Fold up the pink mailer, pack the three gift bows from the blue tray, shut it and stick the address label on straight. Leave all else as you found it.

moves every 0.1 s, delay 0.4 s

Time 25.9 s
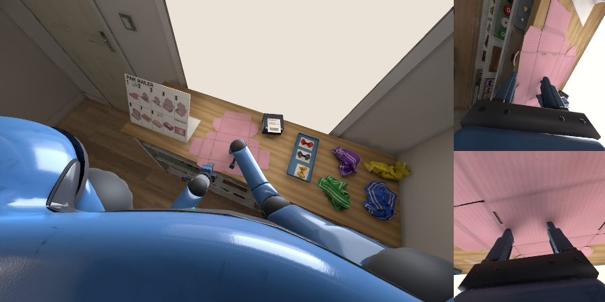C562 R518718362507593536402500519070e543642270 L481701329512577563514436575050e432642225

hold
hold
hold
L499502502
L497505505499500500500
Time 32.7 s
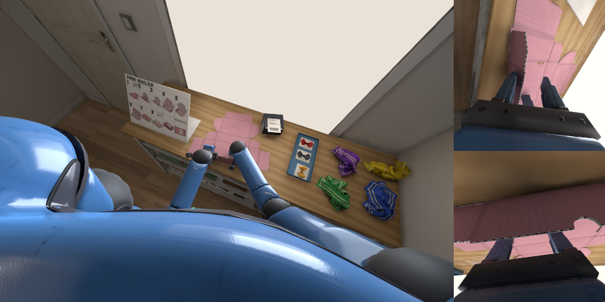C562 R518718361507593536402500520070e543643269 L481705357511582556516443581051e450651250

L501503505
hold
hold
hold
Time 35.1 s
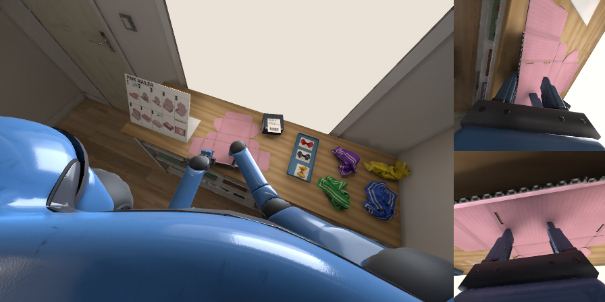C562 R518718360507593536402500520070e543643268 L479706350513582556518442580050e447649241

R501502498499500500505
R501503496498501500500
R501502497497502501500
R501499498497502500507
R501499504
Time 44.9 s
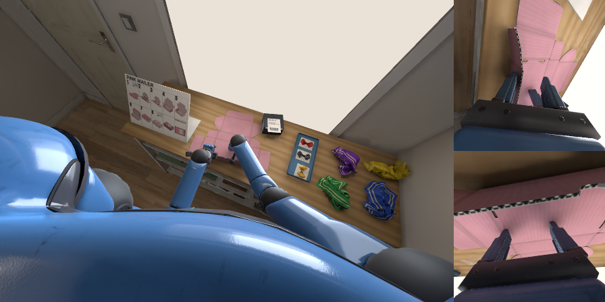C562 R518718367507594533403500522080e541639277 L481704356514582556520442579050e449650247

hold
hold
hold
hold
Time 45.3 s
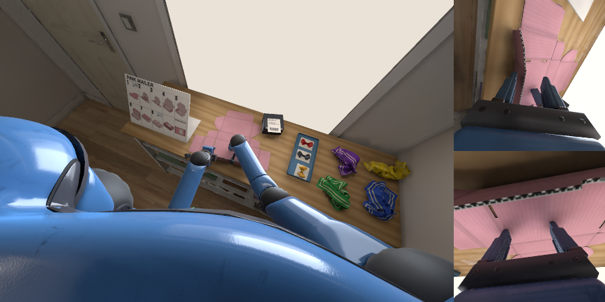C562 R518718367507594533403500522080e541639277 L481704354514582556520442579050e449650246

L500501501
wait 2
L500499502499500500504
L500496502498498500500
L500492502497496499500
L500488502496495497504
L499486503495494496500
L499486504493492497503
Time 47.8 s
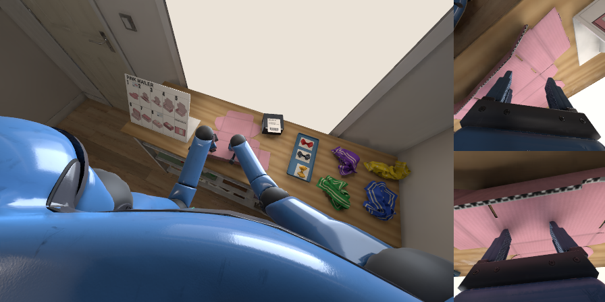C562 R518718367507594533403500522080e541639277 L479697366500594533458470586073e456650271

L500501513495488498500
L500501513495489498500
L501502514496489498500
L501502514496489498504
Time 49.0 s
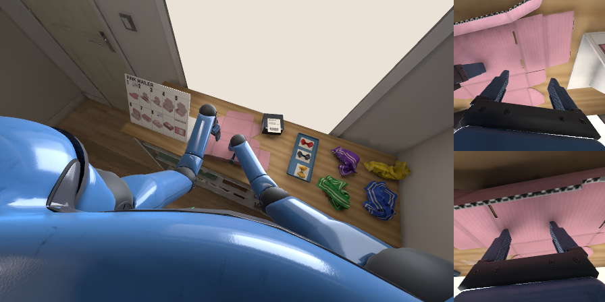C562 R518718367507594533403500522080e541639277 L479699383499599512417492555085e462642298

L501503518496489498500
L501503518496489498500
L501503515496491498500
L501502512497493498500
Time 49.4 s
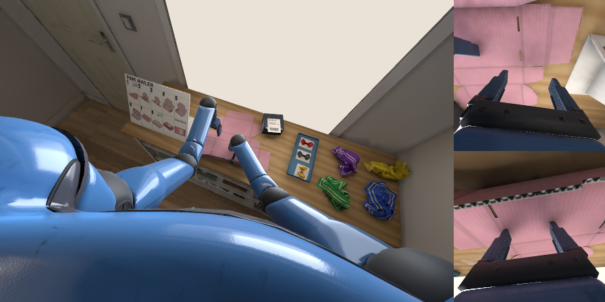C562 R518718367507594532403500522080e541639277 L479700389500600506410497543088e463637307

L501501509498495499500
L500501506499497500504
L500501503
hold
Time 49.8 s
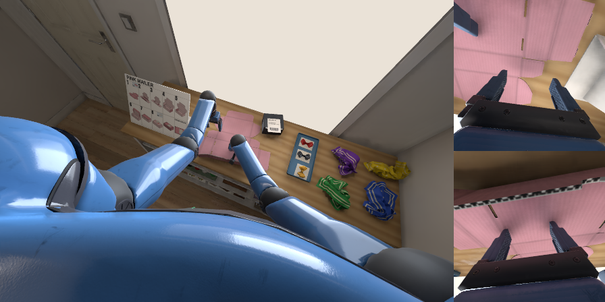C562 R518718367507594532403500522080e541639277 L480702396503600499404503527088e464626320

L500500501500500500497
hold
hold
hold
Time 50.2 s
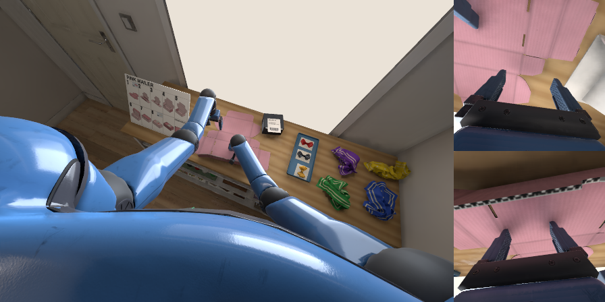C562 R518718367507594533403500522080e541639277 L480702398503600498403503525092e464623323

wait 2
L501501501
R500504499e500505499 L501505501e500506499
Re501511497 L500509501e499511498
Re501515496 L500513500e499515498
Re502518496 L500515500e500516499
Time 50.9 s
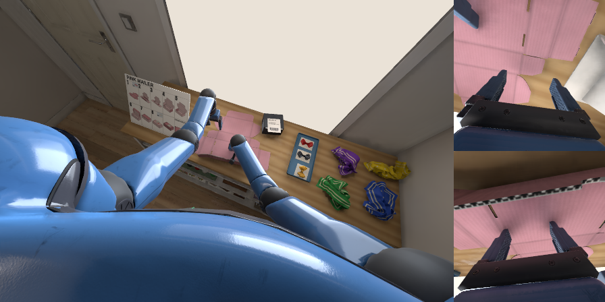C562 R518718367507594533403500522080e541639277 L480702398503600498403503525090e464623323

Re502520496 L500517500e500518499
Re501520496 L500518501e500519499
Re501519497 L500517501e500518499
R501505500e501516498 L500515500e500515499
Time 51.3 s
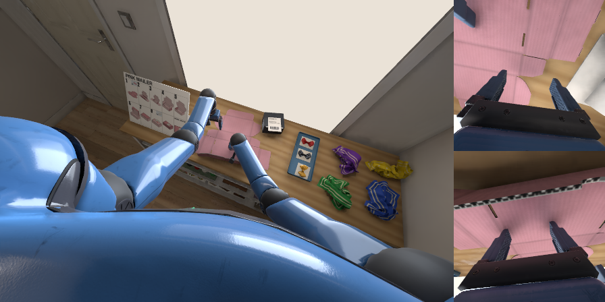C562 R518715366507594532403500522080e542639275 L480702398503600498403503525090e464623323

Re500512499 L500512500e500512499
L500508501
L500504501
hold
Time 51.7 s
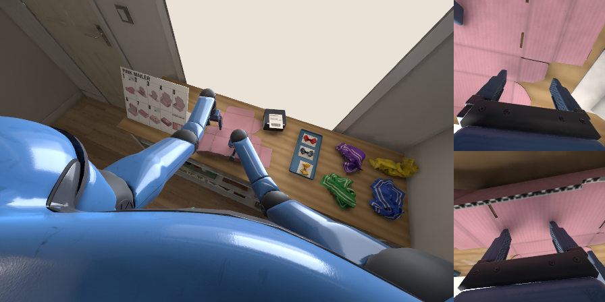C562 R518707366507594532402500522080e542640274 L480702398503600498403503525090e464623323

hold
hold
L501502501
R501506500 L502503501500500499500
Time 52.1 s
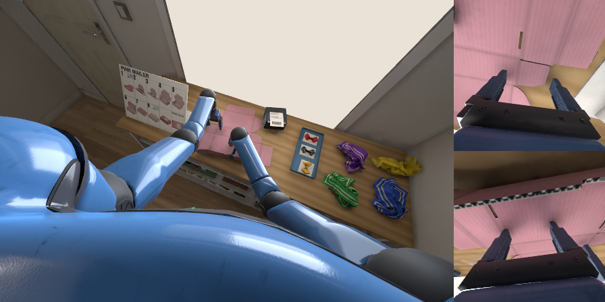C562 R518704367507594532403500522080e542640274 L480702398503600498403503525090e464623323

L502504500
R501507500 L501505500
R501508500 L502504501
L502503502
L501502501500500499500
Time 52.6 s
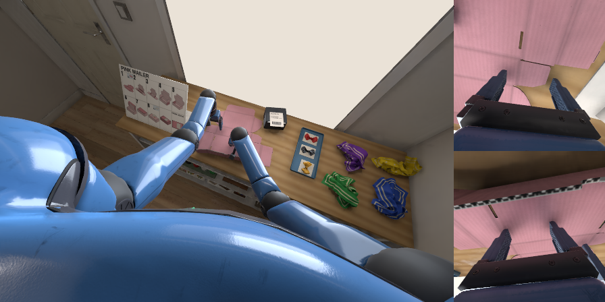C562 R518704367507594532402500522080e542640274 L480703398503600498403504525090e464623324

hold
L500502501500500500500
hold
L500501502
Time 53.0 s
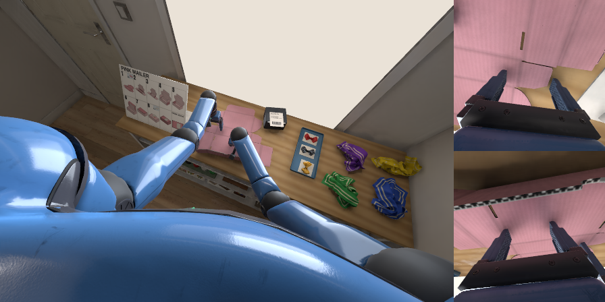C562 R518704367507594533402500522080e542640274 L481704398504600498403504525090e464623324

L500501502500500501500
L500502502
hold
L500502502
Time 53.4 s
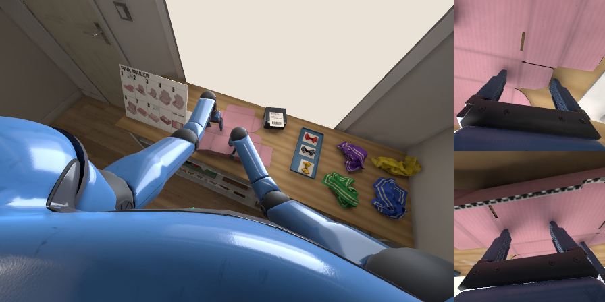C562 R518704367507594533402500522080e542640274 L481704398504600499403505525090e464623324

L500503502
hold
L500502501e500503499
L500503501
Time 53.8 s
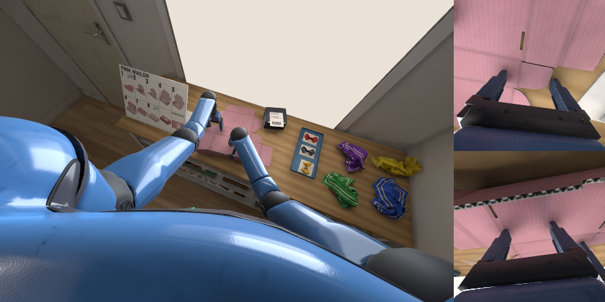C562 R518704367507594533402500522080e542640274 L481705398504600499403504525090e465622324

hold
R500501501 L500501501
hold
hold
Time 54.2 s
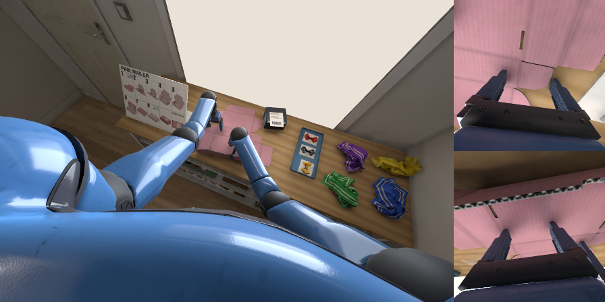C562 R518704367507594533402500522080e542640274 L481705398504600499403504525090e465622324

hold
hold
hold
R500502501
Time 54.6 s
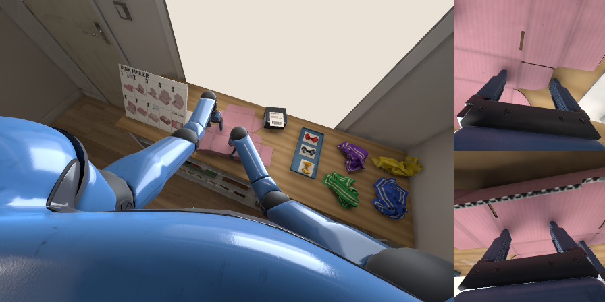C562 R518703366507594532403500522080e542640273 L481705398503600499403503525089e465623323

R500504501
R500505501
R500506501
L501501501
R500507500 L502501501
L502501501
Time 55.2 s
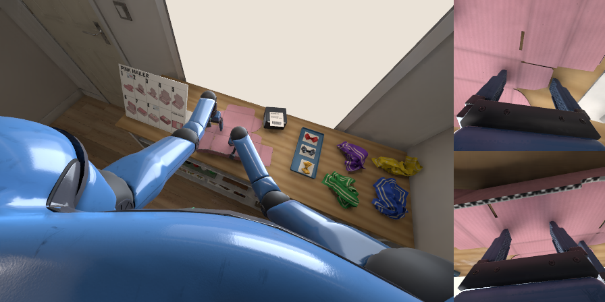C562 R518704367507594532403500522080e542640274 L481705398503600499403503525090e465623324

L502501501
L503501501
L503501501
L502501501
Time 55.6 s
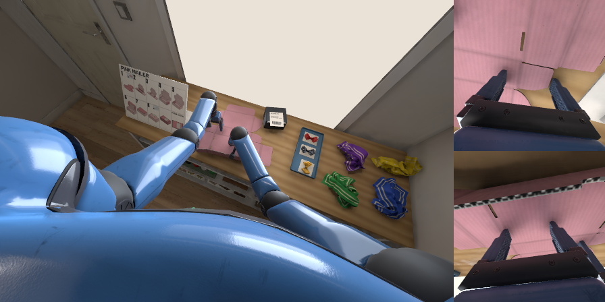C562 R518704367507594533403500522080e542640274 L481705398503600499403504525090e465623324

L502501501
hold
hold
hold
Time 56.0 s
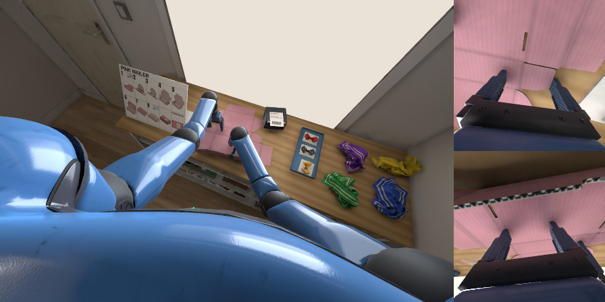C562 R518704367508594533403500522080e542640274 L482705398503600499403504525090e465622324

L502501501
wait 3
L502500500
L502499500
L502498500
L502497500
L502496500
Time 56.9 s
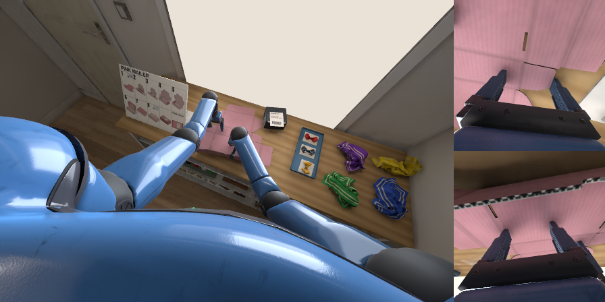C562 R518704367508594533403500522080e542640274 L482705398503600499403503525090e465623324

L503496500
L503496500
L503496500
L503496500
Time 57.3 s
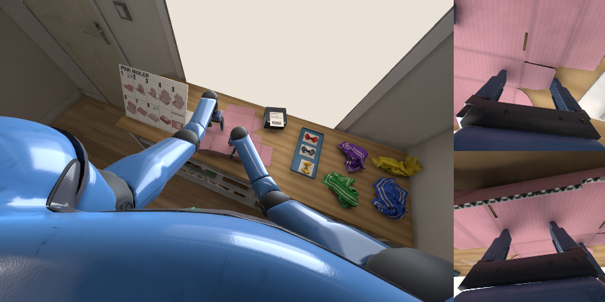C562 R518704367508594532403500522080e542640274 L482703398503600499403503525090e465623323

L504496500
L504496500
L504496500
L504496499
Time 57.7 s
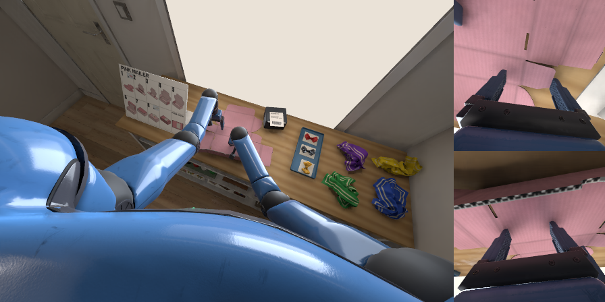C562 R518704367508594533403500522080e542640274 L483700398503600499403503525090e465624322

L505496499
L505497499
L505497500
L505497500
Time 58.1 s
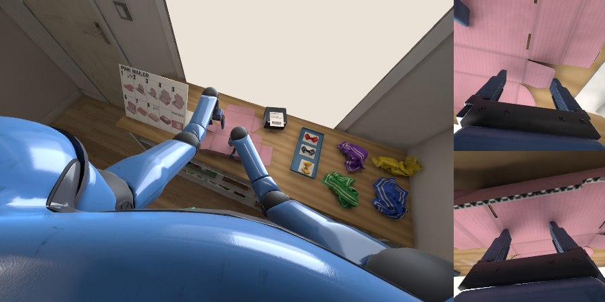C562 R518704367508594533403500522080e542640274 L484698398503600499403503525090e466625321

L505497500
L505498500
L505498500
L505498500
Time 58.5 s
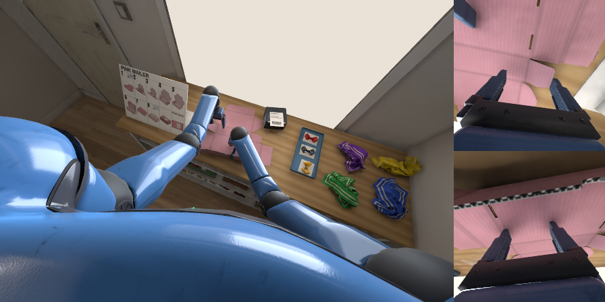C562 R518704367508594533403500522080e542640274 L485696397503600499403503525090e466625321

L506498500
L506498499
L506499499
L506499500
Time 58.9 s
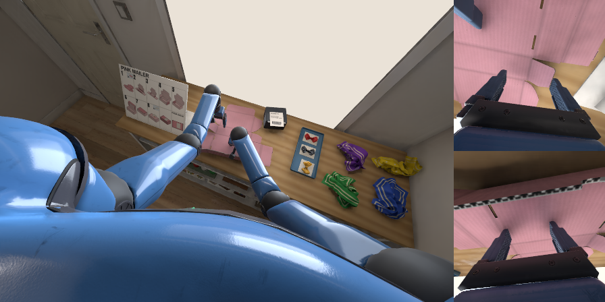C562 R518704367508594533403500522080e542640274 L486694397503600499403503524090e467626321

L506499500
L506501500
L506503499
L507505499
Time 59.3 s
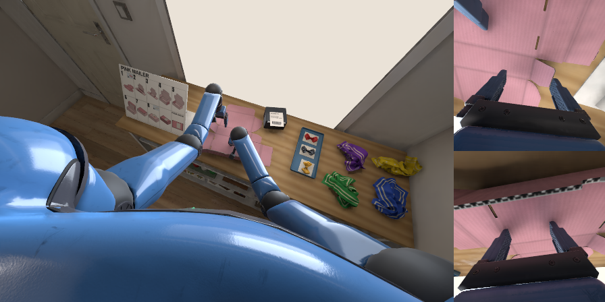C562 R518704367508594533403500522080e542640274 L488692397503600499403503525090e467626320

L507507499
L508509499
R500501502 L500502502500500500500
L499502502499500498500
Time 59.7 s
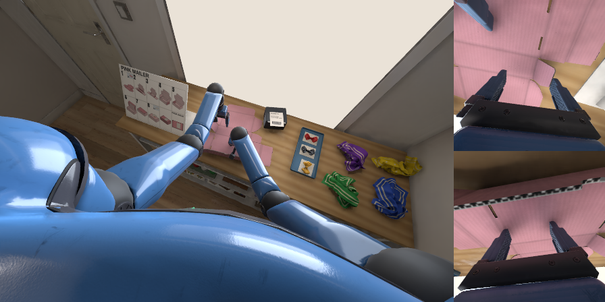C562 R518704367508594533403500522080e542640275 L490691396502600499403502524091e468626320

R501502502500500500500
hold
hold
hold
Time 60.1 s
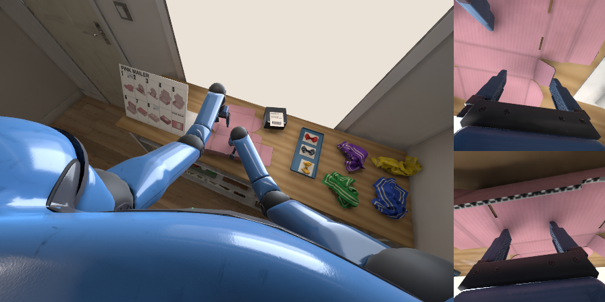C562 R518703367507594532403500522080e542640274 L490691396501600499403502524090e469626319

L499501500500501500503
R500503499 L497501500
R500504499 L494501501500500500491
R500505499 L488501503
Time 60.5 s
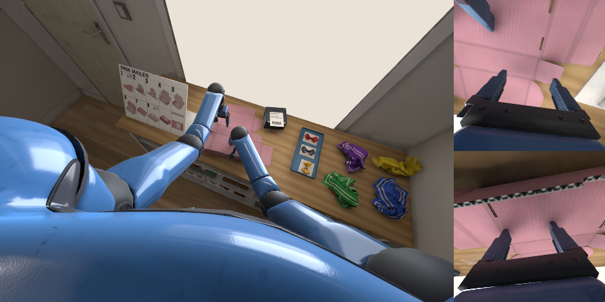C562 R519703367508594533403500522080e542640274 L490691396503600499403503524090e468626320

R500506499 L484501505500500500482
R500507499 L483503505500501501500
R500508500 L483505505500501502491
L485506505
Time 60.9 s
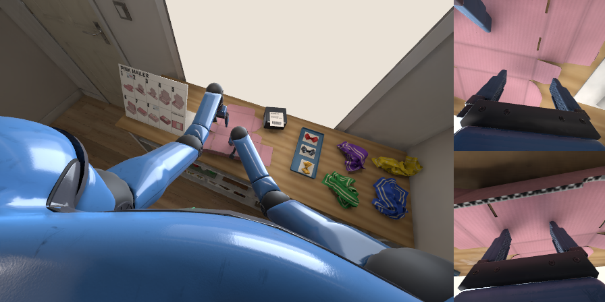C562 R518704367508594533403500522080e542640274 L488692396503600499403503525092e467626319

L489508504500500501494
L492513503
L494517503
L498518502
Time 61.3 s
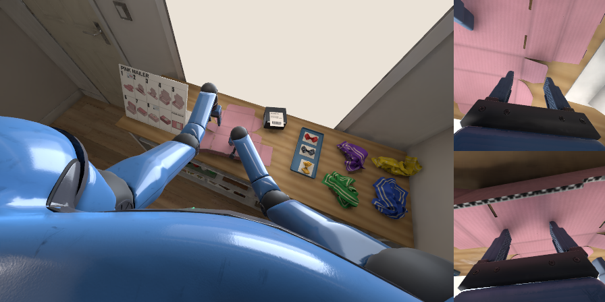C562 R519704368508594533403500522080e542640275 L481693398501600499403501526063e465626321

L501516501
L503511501
L503507501500500500503
L502504501
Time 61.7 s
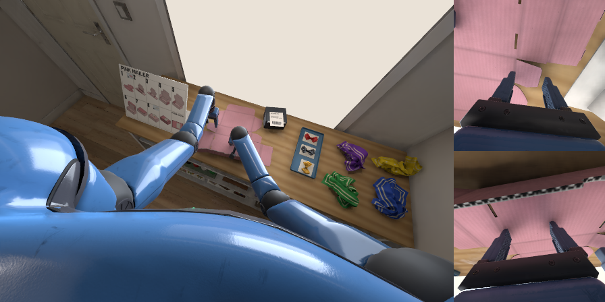C562 R519704368508594533403500522080e542640275 L477699399501600499403501526057e463625322

hold
hold
L500501501500500500503
L500501501500500500495
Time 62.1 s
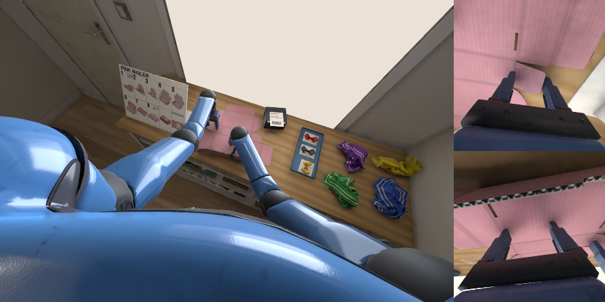C562 R519704368508594533403500522080e542640275 L479703399501600499403501526057e464623324

hold
hold
hold
hold
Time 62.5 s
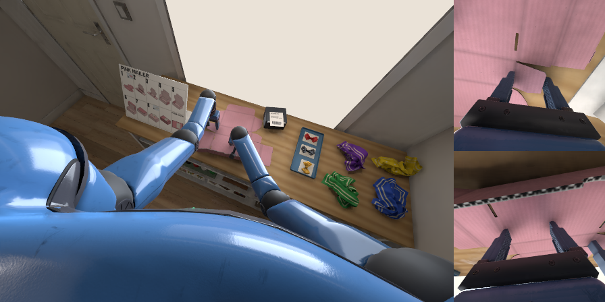C562 R519704368508594533403500522080e542640275 L479703399501600500403501526060e464623323

hold
L499502502
hold
L500501502
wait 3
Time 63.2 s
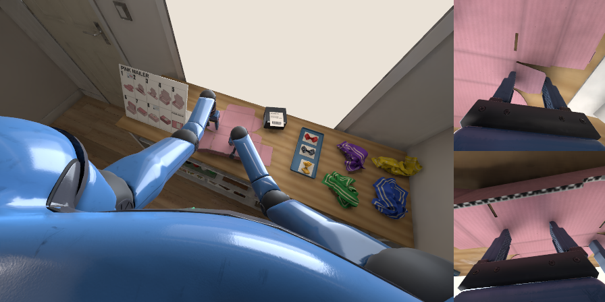C562 R519704368508594533403500522080e542640275 L478703399501600499403501526055e464623324

L502500502
L504500502500499501500
L505499502
L505498501
L505497501
L505497500
L505497500
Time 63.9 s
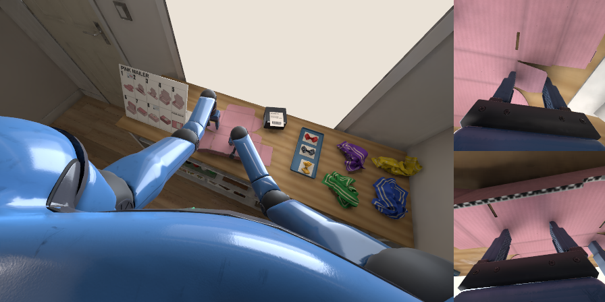C562 R519704368508594533403500522080e542640275 L479703399500600500403500525055e465623324

L505498500
L505498500
L505498500
L504498500499500499497
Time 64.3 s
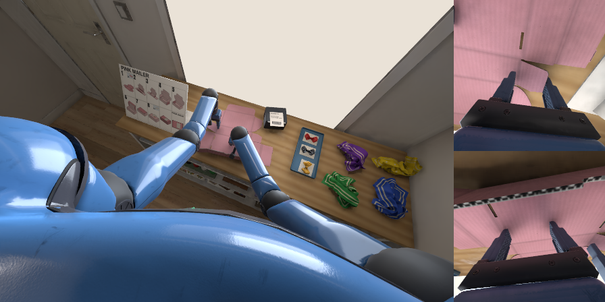C562 R519704368508594533403500522080e542640275 L481701399499600500403500525055e466623323

L504498500
L504498500500500500500
L504497500500500500494
L504497501
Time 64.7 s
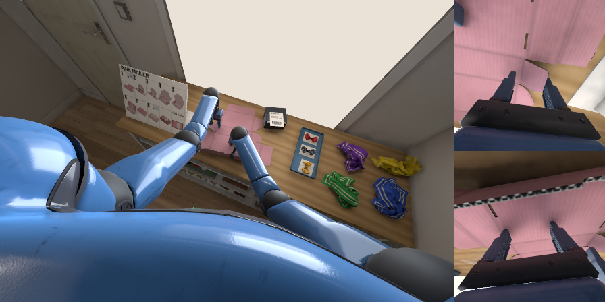C562 R519704368508594533403500522080e542640275 L483699398500600500403500525055e466624323

L505497501500500500494
L505498501
L504500500500500500493
L504500500
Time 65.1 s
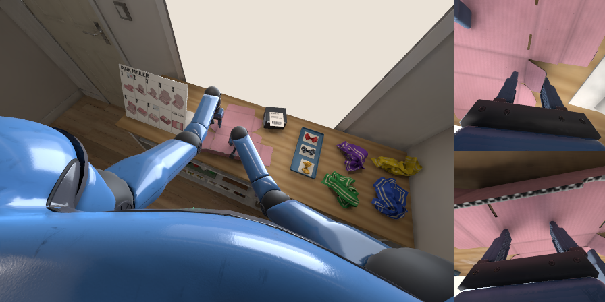C562 R519704368508594533403500522080e542640275 L484697398500600499403500525047e467624322

L504501500499500500494
L503501500
L502502501500500500494
L501504501
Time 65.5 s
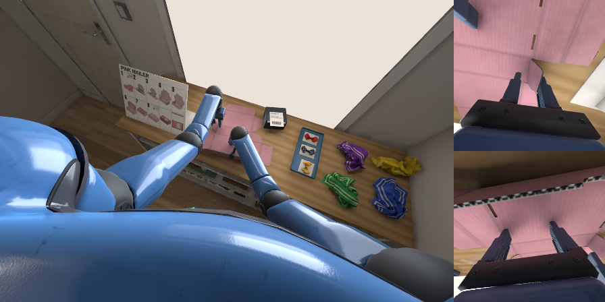C562 R519704368508594533403500522080e542640275 L486696398500600500403500525034e467625321

L501507501500500500496
L501509501
L500511501
hold
